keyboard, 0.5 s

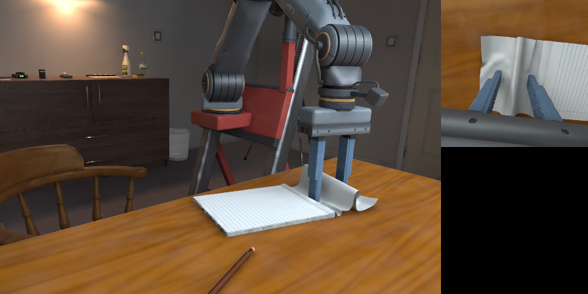R 216 251 667, 0 100 -1, -93 0 -36, 49. Camera 264, 1 24 97, 100 -3 0

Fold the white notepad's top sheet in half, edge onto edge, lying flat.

> a5 r16 s3 x20
